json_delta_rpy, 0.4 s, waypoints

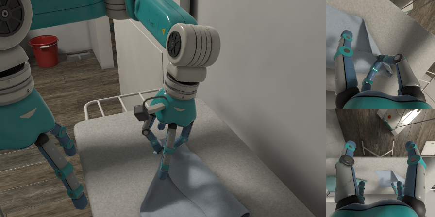R 418 26 1072, 0 0 -100, 0 100 0, 126, tips 0 -73 123, 72 0 123, 0 72 123, -72 0 123. L 471 283 961, -23 -11 -97, -86 -43 26, 0, tips 0 8 120, 78 0 121, 0 -5 119, -75 0 122. Camera 703 -180 1358, -38 77 -51, 90 43 -2

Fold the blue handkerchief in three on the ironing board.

{"right": {"position": {"x": -0.1, "y": 0.6, "z": -0.2}}, "left": {"position": {"x": 4.5, "y": 72.9, "z": -28.4}, "rotation": {"roll": -1.3, "pitch": 3.0, "yaw": 27.3}, "thumb": {"thumb_x": 0.0, "thumb_y": -13.8, "thumb_z": -9.2}, "index": {"index_x": -1.9, "index_y": 0.0, "index_z": 0.8}, "middle": {"middle_x": 0.0, "middle_y": 19.5, "middle_z": -14.5}, "ring": {"ring_x": -0.1, "ring_y": 0.0, "ring_z": -0.1}}}
